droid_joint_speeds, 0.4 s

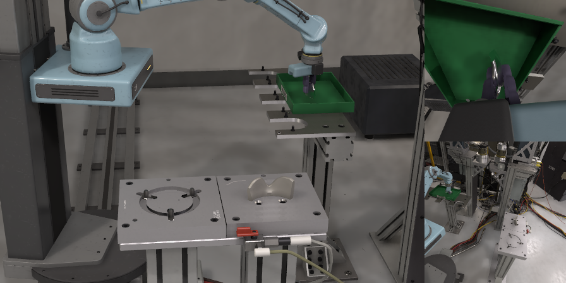R joints -31 79 -19 49 5 64 53, 687 281 718, 0 0 -100, -83 -56 0, 12. Torso joints 518. Base. Camera 632 -1888 1508, -11 90 -42, 99 12 0

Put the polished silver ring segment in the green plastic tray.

[0.01, 0.03, 0.02, -0.03, 0.00, 0.00, -0.03, 1.00, 0.000, 0.000, 0.000, 0.000]
